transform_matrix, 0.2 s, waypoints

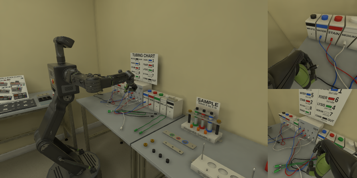R 424 -376 1067, -11 43 -90, 97 26 0, 17, tips 17 24 106, 17 69 108, 6 43 74, -10 40 66, -21 39 60. L 445 171 936, 16 -46 -87, -71 -67 22, 2, tips 18 -34 106, 18 -56 109, 6 -45 63, -10 -43 56, -22 -42 51. Base. Camera -274 -1339 1445, 60 75 -28, 78 -62 -1
right matrix: -0.235 0.966 -0.112 0.424 0.866 0.260 0.428 -0.376 0.442 0.003 -0.897 1.067; gripper: 0.017; thumb: 0.017 0.024 0.106; index: 0.017 0.069 0.108; middle: 0.006 0.043 0.074; ring: -0.010 0.040 0.066; little: -0.021 0.039 0.060
left matrix: 0.689 -0.707 0.159 0.445 -0.582 -0.671 -0.460 0.171 0.432 0.224 -0.874 0.936; gripper: 0.002; thumb: 0.018 -0.034 0.106; index: 0.018 -0.056 0.109; middle: 0.006 -0.045 0.063; ring: -0.010 -0.043 0.056; little: -0.022 -0.042 0.051
base: 0.000 0.000 0.000

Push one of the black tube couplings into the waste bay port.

right matrix: -0.235 0.966 -0.112 0.424 0.865 0.260 0.429 -0.377 0.443 0.004 -0.896 1.068; thumb: 0.017 0.024 0.107; little: -0.022 0.039 0.060
left matrix: 0.801 -0.554 0.228 0.471 -0.426 -0.794 -0.433 0.196 0.421 0.249 -0.872 0.934; gripper: 0.000; thumb: 0.020 -0.051 0.097; index: 0.022 -0.040 0.098; little: -0.021 -0.041 0.051
